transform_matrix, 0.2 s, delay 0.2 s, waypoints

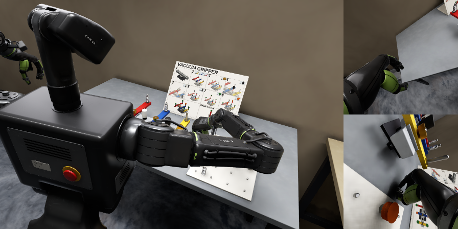R 514 -308 7, 40 -9 -91, 22 97 0, 3, tips 15 34 124, 16 61 125, 6 44 68, -10 40 60, -21 40 54. L 328 421 266, 0 0 -100, -100 0 0, 42, tips 15 -19 124, 23 -76 125, 6 -76 125, -10 -40 66, -21 -39 59. Base. Camera -358 -343 660, 83 18 -53, 25 -97 6
right matrix: -0.886 0.225 0.405 0.514 0.205 0.974 -0.093 -0.308 -0.415 0.000 -0.910 0.007; gripper: 0.003; thumb: 0.015 0.034 0.124; index: 0.016 0.061 0.125; middle: 0.006 0.044 0.068; ring: -0.010 0.040 0.060; little: -0.021 0.040 0.054
left matrix: 0.003 -1.000 0.000 0.328 -1.000 -0.003 0.001 0.421 -0.001 0.000 -1.000 0.266; gripper: 0.042; thumb: 0.015 -0.019 0.124; index: 0.023 -0.076 0.125; middle: 0.006 -0.076 0.125; ring: -0.010 -0.040 0.066; little: -0.021 -0.039 0.059
base: 0.000 0.000 0.000

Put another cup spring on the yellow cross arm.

right matrix: -0.894 0.217 0.393 0.514 0.199 0.976 -0.088 -0.308 -0.403 0.000 -0.915 0.057; gripper: 0.000; thumb: 0.016 0.041 0.121; index: 0.017 0.053 0.122; middle: 0.006 0.044 0.063; ring: -0.009 0.041 0.057; little: -0.021 0.041 0.051
left matrix: -0.009 -1.000 0.000 0.328 -1.000 0.009 -0.005 0.421 0.005 0.000 -1.000 0.266; gripper: 0.043; little: -0.022 -0.039 0.059
